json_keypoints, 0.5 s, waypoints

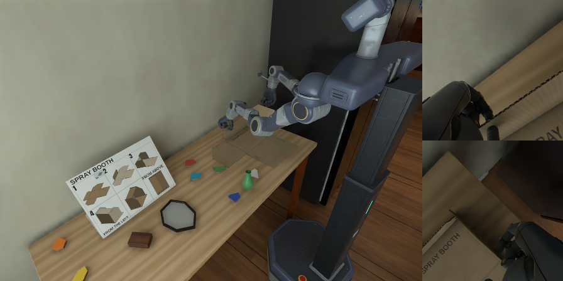R 603 -145 181, -12 76 -64, 21 -61 -76, 25, tips 17 19 106, 16 75 108, 6 44 75, -10 40 66, -21 39 60. L 680 91 68, -10 -3 -99, -99 -13 11, 0, tips 18 -36 104, 20 -51 105, 6 -46 60, -10 -43 56, -22 -42 51. Base. Camera -313 928 946, 66 -46 -59, -61 -79 -7
{"right": {"points": [617.6, -236.5, 257.6, 598.2, -131.6, 198.2, 607.8, -159.1, 163.7], "thumb": [16.5, 19.1, 106.5], "index": [16.3, 74.9, 107.7], "middle": [6.2, 43.6, 74.7], "ring": [-9.6, 40.4, 66.4], "little": [-21.2, 39.0, 59.9]}, "left": {"points": [692.1, 94.1, 186.9, 669.7, 89.5, 68.7, 689.4, 92.1, 66.6], "thumb": [17.6, -36.1, 104.3], "index": [19.6, -50.9, 104.7], "middle": [6.4, -46.1, 60.2], "ring": [-10.1, -43.1, 56.2], "little": [-22.3, -41.6, 51.1]}, "base": [0.0, 0.0, 0.000]}

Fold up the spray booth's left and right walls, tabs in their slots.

{"right": {"points": [611.6, -228.1, 261.0, 594.2, -126.9, 195.0, 603.9, -156.1, 162.7], "thumb": [16.5, 19.0, 106.5], "index": [16.1, 74.1, 107.6], "middle": [5.9, 43.6, 74.5], "ring": [-9.6, 40.5, 66.6], "little": [-20.9, 39.8, 59.4]}, "left": {"points": [687.2, 94.4, 163.9, 660.8, 90.6, 46.5, 680.4, 93.3, 43.7], "thumb": [19.7, -53.4, 95.9], "index": [22.7, -37.7, 98.0], "middle": [6.4, -45.0, 62.9], "ring": [-10.2, -43.3, 56.0], "little": [-21.6, -41.7, 51.9]}, "base": [-0.1, -0.1, 0.000]}
